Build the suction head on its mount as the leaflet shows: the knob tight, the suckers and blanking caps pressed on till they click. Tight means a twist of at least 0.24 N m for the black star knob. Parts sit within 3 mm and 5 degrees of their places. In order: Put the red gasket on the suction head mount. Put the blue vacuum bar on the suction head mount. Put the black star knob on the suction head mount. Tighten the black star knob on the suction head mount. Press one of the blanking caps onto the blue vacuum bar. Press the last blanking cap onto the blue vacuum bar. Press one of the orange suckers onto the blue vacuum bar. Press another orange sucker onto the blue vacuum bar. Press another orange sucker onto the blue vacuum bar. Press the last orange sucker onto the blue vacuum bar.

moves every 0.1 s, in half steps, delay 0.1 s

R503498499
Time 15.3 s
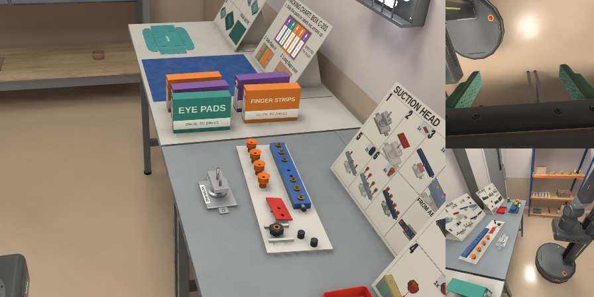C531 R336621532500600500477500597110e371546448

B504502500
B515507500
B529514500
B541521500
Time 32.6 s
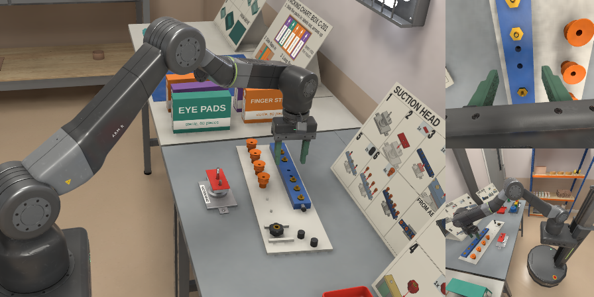C531 R556688550500600500401500488060e481592510

R500498496
hold
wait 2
R497508497
R497520497
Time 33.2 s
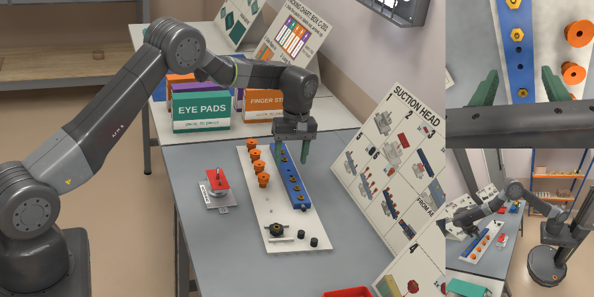C531 R557688550500600500401500488060e481592510

R499530497
R498530499
R496526498
R497518497
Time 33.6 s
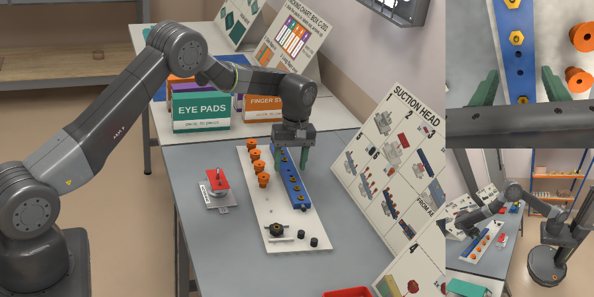C531 R557695550500600500401500488060e482595511

R499514497
R499510497
R499506497
hold
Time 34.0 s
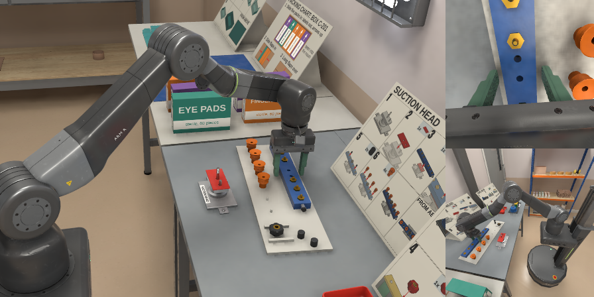C531 R556698550500600500401500488060e483596512

hold
R498496499500500500460
R498496499500500500460
R498498499500500500460
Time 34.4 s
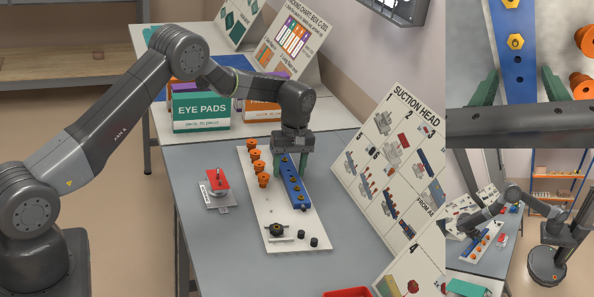C531 R556698550500600500401500488060e483596512

hold
R499498497500500500460
R499498497500500500490
R499496497500500500490
R497484497500500500490
R497468497
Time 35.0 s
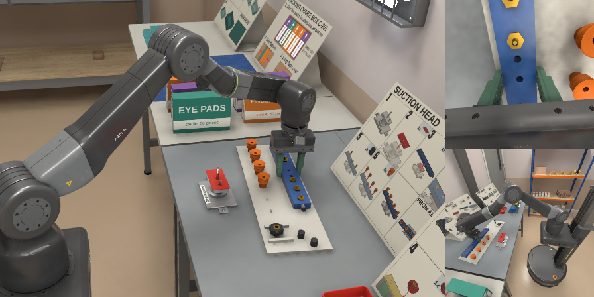C531 R556698550500600500401500488044e483596511

R499462497
R500464500
R501476498
R499488497
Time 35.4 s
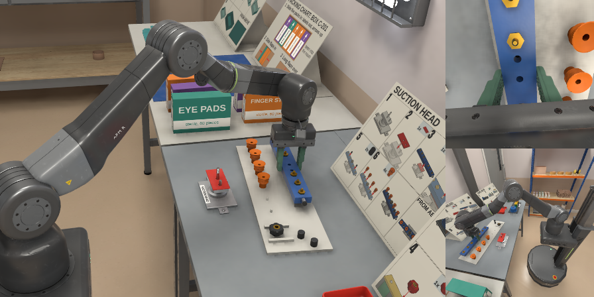C531 R556692550500600500401500488044e482594511

hold
hold
R493482497
R483470493
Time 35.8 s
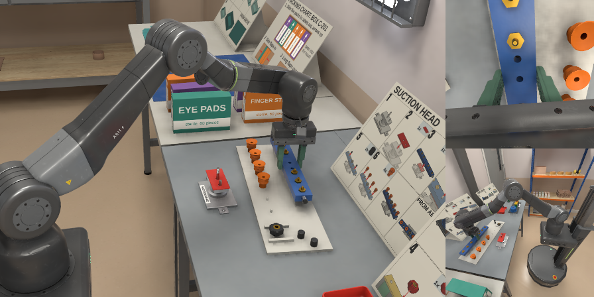C531 R556691549500600500401500488044e481593510

R460464481500498500500
R438468472500496500500
R420468464500494500500
R412466462500494500500
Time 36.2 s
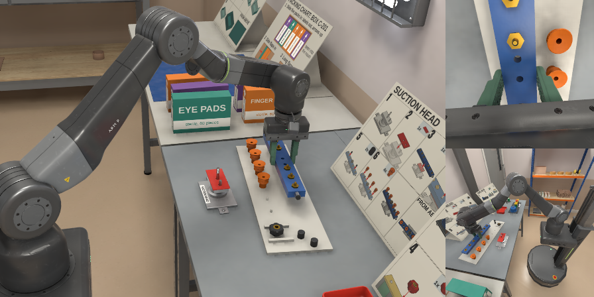C531 R549686546500600500401500487044e476584507

R410466462500494500500
R410466462500494500500
R410468462499494502500
R412468462499494502500
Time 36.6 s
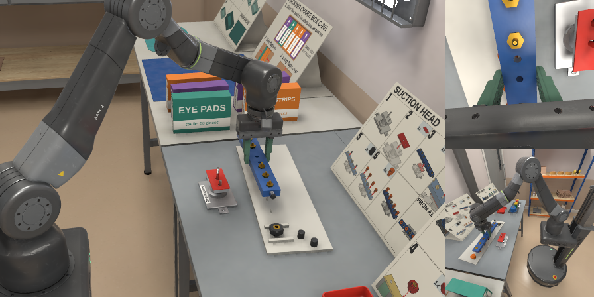C531 R528679537501600500402501482044e459566498

R418470463
R426472464500496500500
R440484472
R456496481499496502500
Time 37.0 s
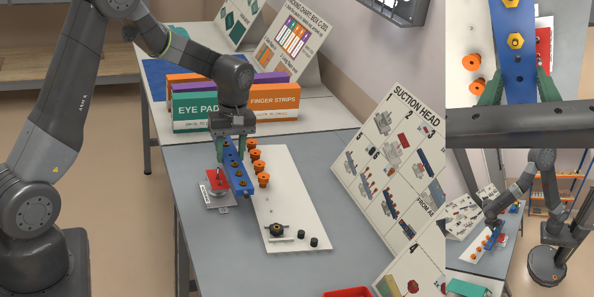C531 R513674530501600500402501479044e450559492

R476508490
R489512495500500500500
R497508497
hold
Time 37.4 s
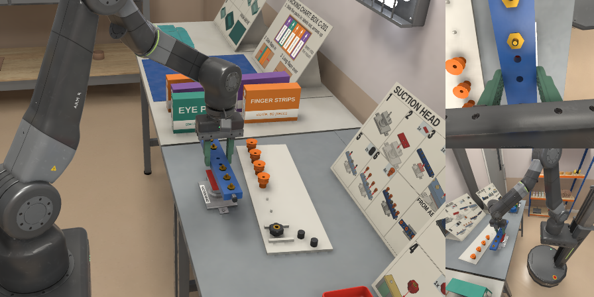C531 R507677528500600500403500478044e447557491

hold
hold
R498498499
R498502499
R498502499
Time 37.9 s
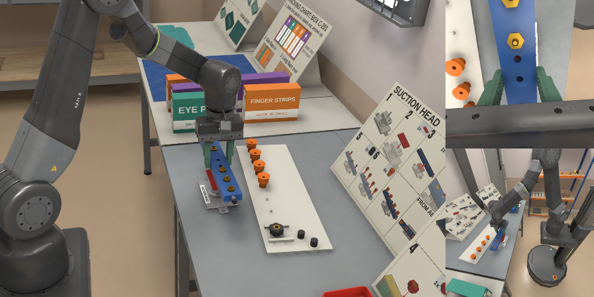C531 R507677528500600500403500478044e448557491

R498500499
R499500497
R499502497
R499502497
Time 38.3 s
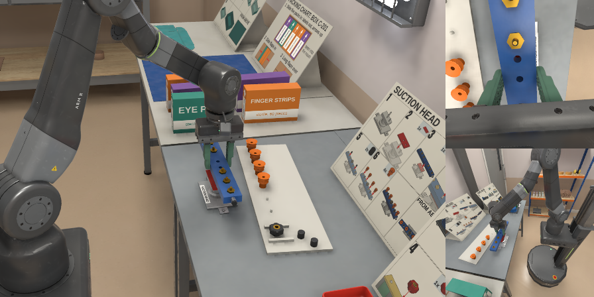C531 R507678528500600500403500478044e448558492

R499504497
R499506497
R499506497
R497506497
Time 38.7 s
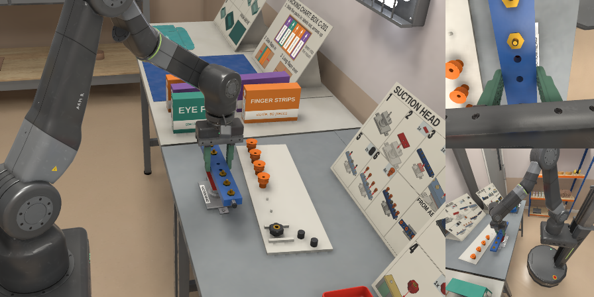C531 R507680528500600500403500477044e449558492

R497504497
R498502499
R500500500
R500498500
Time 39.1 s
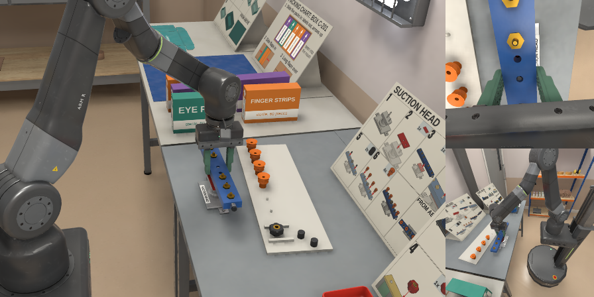C531 R507682528500600500403500478044e450559493

R498498499
R496498498
R495498496
R498496495
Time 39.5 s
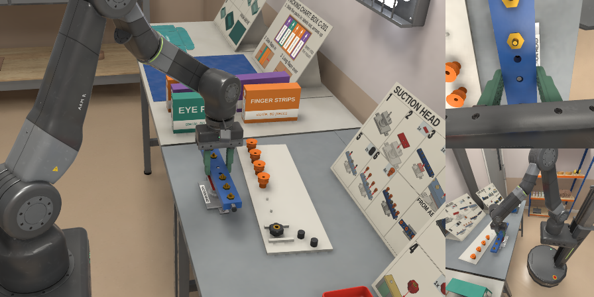C531 R507683528500600500403500478044e450559493

R498496495
R499498497
hold
R498500499
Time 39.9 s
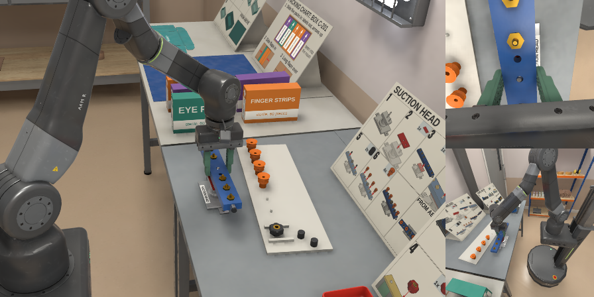C531 R507683527500600500403500478044e450559493

R498502499
hold
hold
hold
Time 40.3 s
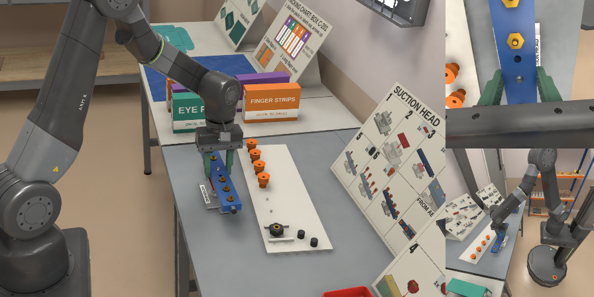C531 R507684528500600500403500478044e451560494

R497500497
R497506497
R497508497
R497506497
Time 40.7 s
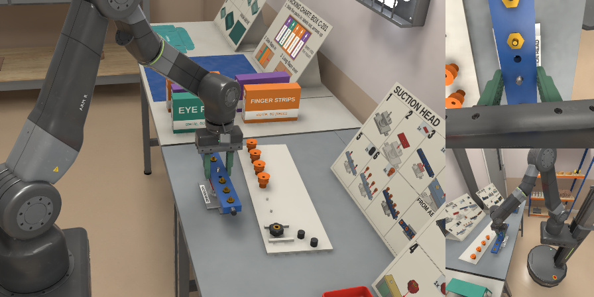C531 R507686528500600500403500478044e451560494

R497502497
R497502497500500500514
hold
hold
hold
